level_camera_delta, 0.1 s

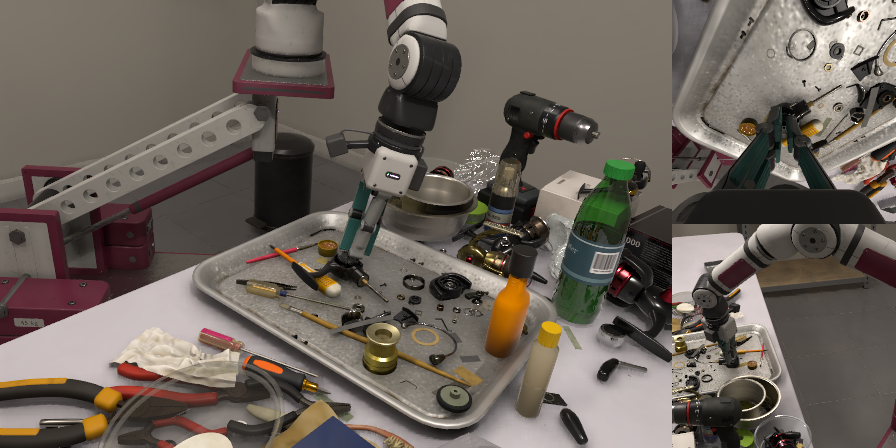R 59 382 687, -23 97 -3, 5 -2 -100, 5. Camera 434, 3 46 89, 100 -7 0

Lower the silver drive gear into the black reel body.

R500496500500500500497
